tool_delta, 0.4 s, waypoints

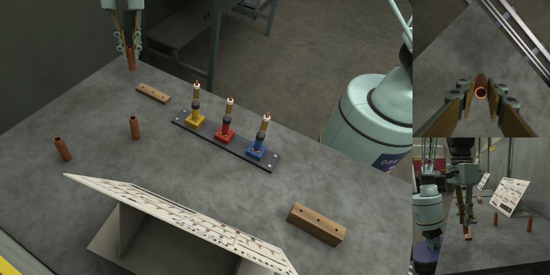R -220 564 841, -2 100 1, 99 2 14, 24. Base. Camera 699, 5 76 65, 100 -6 0

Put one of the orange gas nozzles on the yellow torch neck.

R394588428497499500476 B500500500
